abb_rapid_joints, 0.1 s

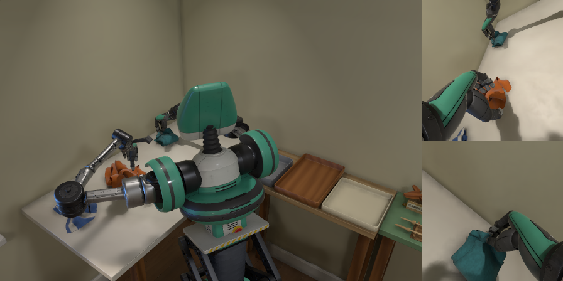R joints 97 14 -80 42 83 -44 -4, 785 -62 55, 15 8 -99, 85 49 17, 1, tips 17 39 125, 22 55 127, 5 55 126, -13 48 122, -28 49 110. L joints 101 82 -73 136 81 -68 33, 446 200 134, 0 0 -100, -91 42 0, 54, tips 15 -12 124, 21 -81 125, 4 -82 125, -13 -82 122, -28 -84 109. Torso joints 155. Base. Camera -921 565 1072, 75 -42 -51, -49 -87 0
T_ROB_R: MoveAbsJ [97.3,14.3,-80.1,41.7,82.7,-43.9,-4.5], vmax, fine, tool0;
T_ROB_R: g_MoveTo 1.0;
T_ROB_R: Set_thumb [17.3,39.1,125.0];
T_ROB_R: Set_index [22.1,55.2,126.7];
T_ROB_R: Set_middle [4.6,55.1,125.6];
T_ROB_R: Set_ring [-12.9,48.2,122.3];
T_ROB_R: Set_little [-28.0,49.5,109.6];
T_ROB_L: MoveAbsJ [100.7,81.7,-72.5,136.3,80.5,-68.3,32.6], vmax, fine, tool0;
T_ROB_L: g_MoveTo 54.5;
T_ROB_L: Set_thumb [14.8,-12.0,124.5];
T_ROB_L: Set_index [20.8,-81.5,125.3];
T_ROB_L: Set_middle [3.8,-81.5,125.1];
T_ROB_L: Set_ring [-12.7,-82.1,121.8];
T_ROB_L: Set_little [-27.8,-83.7,109.2];
Set_torso [154.6];
Set_base [0.0,0.0,0.0];

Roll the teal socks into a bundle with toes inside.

T_ROB_R: MoveAbsJ [97.2,14.5,-80.2,42.1,82.4,-43.5,-4.3], vmax, fine, tool0;
T_ROB_R: g_MoveTo 0.0;
T_ROB_R: Set_thumb [20.9,81.2,100.9];
T_ROB_R: Set_index [18.8,29.5,114.5];
T_ROB_R: Set_middle [4.3,43.7,120.3];
T_ROB_R: Set_ring [-12.0,47.8,121.9];
T_ROB_R: Set_little [-27.9,50.2,109.6];
T_ROB_L: g_MoveTo 54.3;
T_ROB_L: Set_thumb [14.9,-12.1,124.5];
T_ROB_L: Set_index [21.0,-81.7,124.7];
T_ROB_L: Set_middle [3.3,-81.6,125.3];
T_ROB_L: Set_ring [-12.8,-82.4,121.2];
T_ROB_L: Set_little [-27.0,-84.0,109.4];
Set_base [0.2,-0.1,0.0];
